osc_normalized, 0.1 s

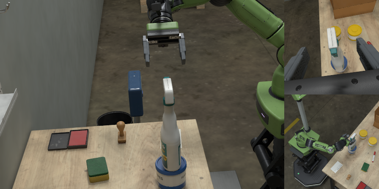R 478 223 403, 0 84 -54, 100 0 0, 94. Camera 551 1498 964, 0 -89 -47, -100 3 -6

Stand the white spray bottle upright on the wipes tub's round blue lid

[-0.001, -0.032, 0.027, 0.000, 0.000, 0.000, -1.00]
